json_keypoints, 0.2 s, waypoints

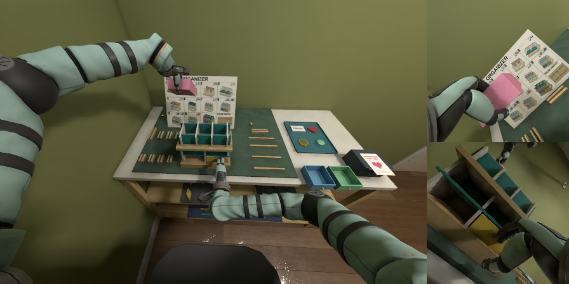R 485 -10 852, 74 0 -67, 67 -8 74, 44, tips 13 11 104, 18 67 105, 3 68 105. L 687 169 1123, 9 1 -100, -100 0 -9, 9, tips 13 -27 103, 17 -49 104, 4 -50 103. Base. Camera 120 4 1414, 68 3 -73, 4 -100 0
{"right": {"points": [395.7, -10.1, 932.2, 463.8, -6.9, 828.5, 506.2, -12.3, 875.7], "thumb": [12.6, 11.2, 104.4], "index": [17.6, 67.3, 105.5], "middle": [3.3, 67.7, 105.4]}, "left": {"points": [676.1, 168.5, 1242.3, 672.3, 169.2, 1121.5, 701.7, 169.2, 1124.2], "thumb": [13.1, -27.3, 103.5], "index": [17.4, -48.7, 104.2], "middle": [4.1, -50.0, 102.6]}, "base": [0.0, 0.0, 0.000]}

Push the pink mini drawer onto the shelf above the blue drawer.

{"right": {"points": [398.8, -9.6, 932.7, 466.8, -6.4, 828.9, 509.3, -11.8, 876.1], "thumb": [12.7, 10.8, 104.4], "index": [17.6, 67.1, 105.5], "middle": [3.3, 67.9, 105.4]}, "left": {"points": [676.1, 168.3, 1242.5, 677.1, 169.1, 1122.0, 697.1, 169.1, 1123.9], "thumb": [14.7, -37.0, 100.6], "index": [17.0, -44.7, 103.2], "middle": [4.2, -48.1, 101.8]}, "base": [-0.2, 0.1, 0.000]}
